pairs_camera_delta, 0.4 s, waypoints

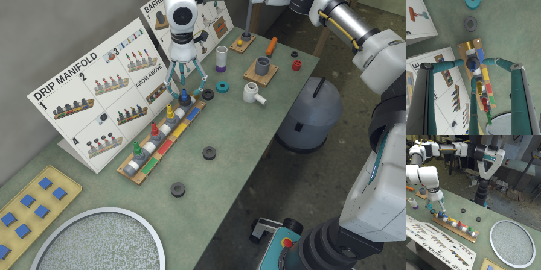R -59 -148 963, -1 57 82, 20 81 -56, 55, tips 0 -34 199, 30 17 199, -29 18 200. Base. Camera 827, 1 -57 -82

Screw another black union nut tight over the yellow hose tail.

position x=+47 y=-44 z=+25 rotation rx=+0.6 ry=-26.0 rz=-37.4 grip=+1 thumb thumb_x=+0 thumb_y=+1 thumb_z=+0 index index_x=+0 index_y=+0 index_z=+0 middle middle_x=-1 middle_y=-1 middle_z=+0 | base forward=+0 left=+0 turn_left=+0.0
